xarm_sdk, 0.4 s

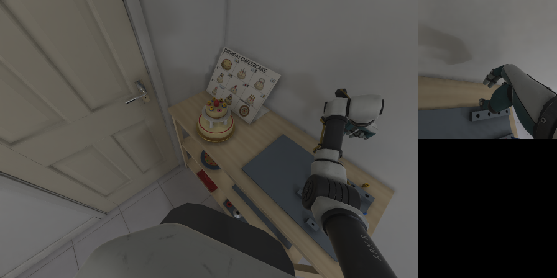R 641 -362 183, 3 0 -100, 57 -82 2, 34, tips 15 22 124, 23 71 125, 6 72 125, -10 40 66, -21 39 60. Base. Camera 61 24 695, 55 22 -80, 37 -93 0
arm.set_servo_cartesian([641.1, -361.9, 183.4, 179.0, -1.2, 34.7])
arm.set_gripper_position(304)
arm.move_thumb(14.6, 22.2, 124.4)
arm.move_index(23.5, 71.4, 125.2)
arm.move_middle(5.9, 71.5, 125.5)
arm.move_ring(-9.9, 40.4, 66.3)
arm.move_little(-21.0, 38.7, 59.8)
base.move(0.0, 0.0, 0.0)

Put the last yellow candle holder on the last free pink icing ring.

arm.set_servo_cartesian([598.7, -434.6, 129.2, 179.2, -0.7, 28.8])
arm.set_gripper_position(305)
arm.move_thumb(14.7, 22.0, 124.5)
arm.move_index(23.2, 71.6, 125.2)
arm.move_middle(5.9, 71.6, 125.5)
arm.move_ring(-10.0, 40.5, 66.2)
arm.move_little(-20.7, 38.6, 59.9)
base.move(-0.1, 0.1, 0.0)
